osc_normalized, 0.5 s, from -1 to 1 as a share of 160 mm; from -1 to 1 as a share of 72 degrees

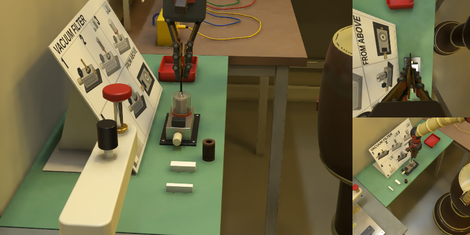R 482 290 126, 3 3 -100, -97 -25 -4, 2. Camera 76 1458 616, 31 -84 -44, -94 -33 -1

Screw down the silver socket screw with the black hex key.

[-0.076, -0.007, 0.004, 0.000, 0.001, -0.288, 1.00]
